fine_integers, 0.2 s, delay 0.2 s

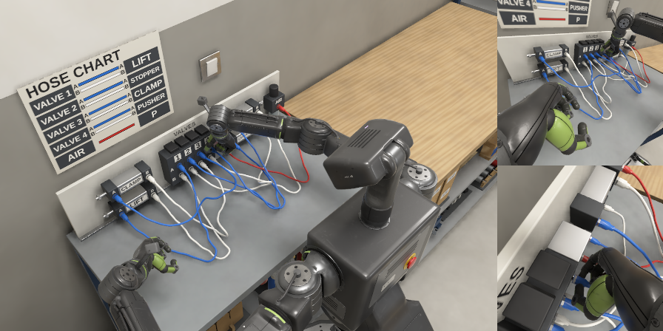R 676 -24 101, 34 43 -84, 4 -90 -44, 2, tips 17 34 106, 18 57 108, 6 45 62, -10 43 56, -22 42 51. L 359 344 180, -17 -65 -74, -97 25 0, 14, tips 17 -26 106, 17 -68 108, 6 -43 74, -10 -40 66, -22 -39 60. Base. Camera -284 616 1147, 55 -46 -70, -67 -74 -4
67647,-2390,10050,-26430,585,-4698,214,1684,3389,10588,1838,5723,10802,610,4483,6228,-977,4335,5600,-2236,4207,5114,35868,34425,18023,15203,-19769,5949,1436,1706,-2600,10612,1737,-6763,10784,647,-4308,7427,-1001,-4016,6605,-2168,-3942,5982,0,0,0

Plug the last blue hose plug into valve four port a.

68668,-2211,10211,-26383,505,-4796,0,1870,4683,9822,2254,3909,9627,609,4474,6226,-983,4339,5607,-2205,4206,5116,35836,34486,17999,15202,-19757,5944,1452,1702,-2581,10620,1687,-6777,10705,647,-4309,7437,-1003,-4019,6610,-2147,-3941,5990,-6,-1,0
